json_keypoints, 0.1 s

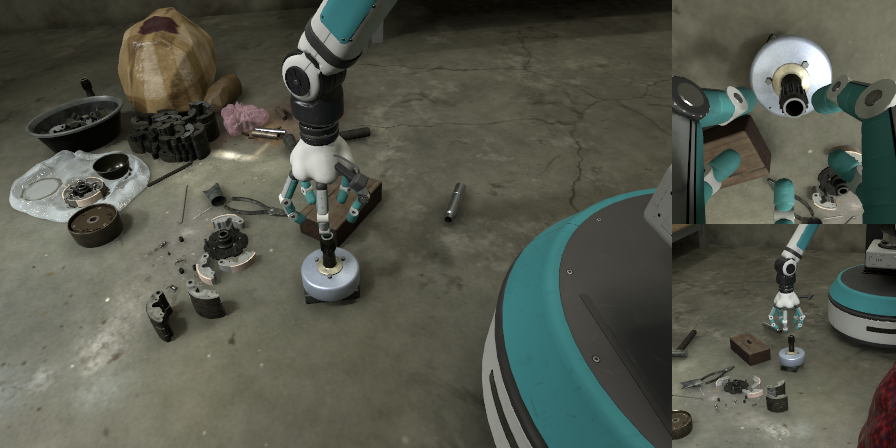R 497 -367 191, 0 0 -100, 91 -41 0, 75, tips 0 -46 146, 43 -14 146, 27 37 146, -27 37 146, -43 -14 146. Camera 513 219 686, -4 -74 -67, -99 10 -5
{"arm": {"points": [496.8, -366.9, 311.1, 453.6, -347.1, 191.0, 540.6, -386.4, 191.2], "thumb": [0.0, -45.9, 146.4], "index": [43.4, -14.1, 146.1], "middle": [26.5, 37.1, 146.3], "ring": [-26.8, 37.0, 146.4], "little": [-43.2, -13.8, 146.4]}}

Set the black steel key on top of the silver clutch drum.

{"arm": {"points": [493.2, -383.1, 310.8, 447.7, -361.1, 190.8, 538.9, -404.6, 190.8], "thumb": [0.0, -49.6, 146.4], "index": [47.1, -15.6, 146.1], "middle": [28.0, 39.3, 146.3], "ring": [-28.3, 39.3, 146.4], "little": [-46.8, -15.4, 146.4]}}
